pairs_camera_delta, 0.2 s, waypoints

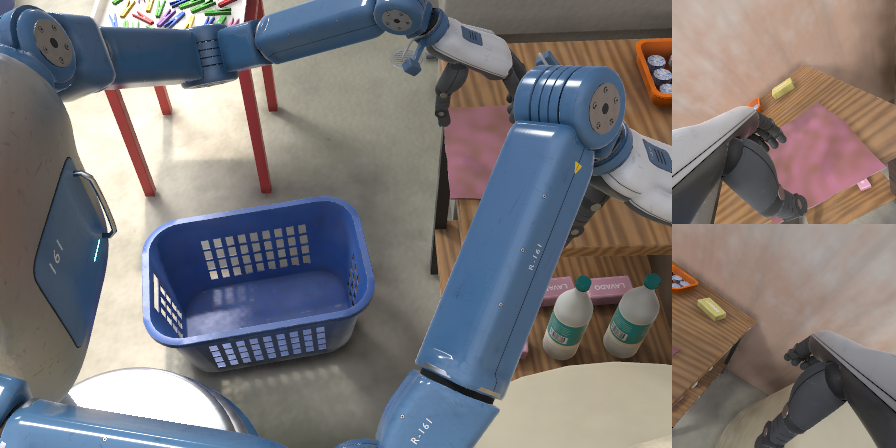R 364 15 934, 5 62 79, 100 -2 -4, 136, tips 21 -15 175, 30 148 177, 6 149 178, -18 150 173, -40 147 146. L 261 -199 1357, 13 61 78, -99 8 10, 103, tips 21 -4 177, 30 -129 178, 6 -129 178, -18 -130 173, -39 -132 153. Camera 1830, -5 -61 -79

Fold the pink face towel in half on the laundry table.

R: position x=+0 y=+0 z=+0 rotation rx=+0.0 ry=+0.0 rz=-0.1 | L: position x=-8 y=-7 z=+2 rotation rx=+0.2 ry=-0.2 rz=+0.2 grip=-1 thumb thumb_x=+0 thumb_y=+0 thumb_z=+0 index index_x=+0 index_y=+0 index_z=+0 middle middle_x=+0 middle_y=+0 middle_z=+0 ring ring_x=+0 ring_y=+0 ring_z=+0 little little_x=+0 little_y=+0 little_z=+0
